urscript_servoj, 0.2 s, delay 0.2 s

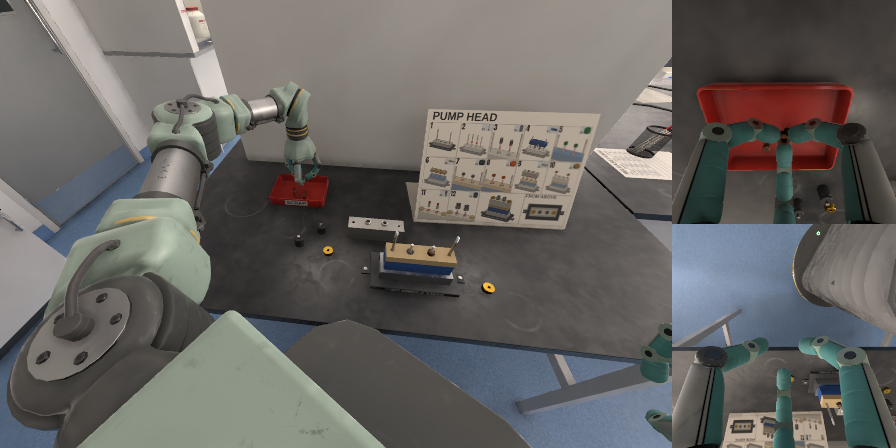R joints 94 45 -59 134 -121 145 126, 327 -203 1032, 0 0 -100, 0 100 0, 41, tips 0 -29 146, 24 14 146, -24 14 146. L joints 96 57 -104 61 -113 100 -57, 544 522 864, 0 -1 -100, 87 -49 0, 11, tips 0 14 133, 12 -6 132, -11 -6 132. Torso joints 296. Base. Head 37 46. Camera 90 50 1332, 55 42 -72, 60 -80 0
servoj([1.6454, 0.7941, -1.0375, 2.3317, -2.1174, 2.5335, 2.2010]) # right
rq_move(182) # right
set_thumb([0.000, -0.029, 0.146]) # right
set_index([0.024, 0.014, 0.146]) # right
set_middle([-0.024, 0.014, 0.146]) # right
servoj([1.6672, 0.9946, -1.8236, 1.0613, -1.9679, 1.7405, -0.9941]) # left
rq_move(236) # left
set_thumb([0.000, 0.014, 0.133]) # left
set_index([0.012, -0.006, 0.132]) # left
set_middle([-0.011, -0.006, 0.132]) # left
set_torso([0.296])
set_base([0.000, 0.000, 0.0000])
set_head([0.6418, 0.8000])

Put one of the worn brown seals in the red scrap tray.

set_index([0.025, 0.014, 0.147]) # right
set_middle([-0.025, 0.014, 0.147]) # right
servoj([1.6636, 0.9933, -1.8233, 1.0540, -1.9685, 1.7327, -1.0018]) # left
rq_move(255) # left
set_thumb([0.000, 0.012, 0.132]) # left
set_index([0.009, -0.005, 0.130]) # left
set_middle([-0.009, -0.005, 0.131]) # left
set_base([0.000, 0.000, 0.0003])
set_head([0.6403, 0.7998])
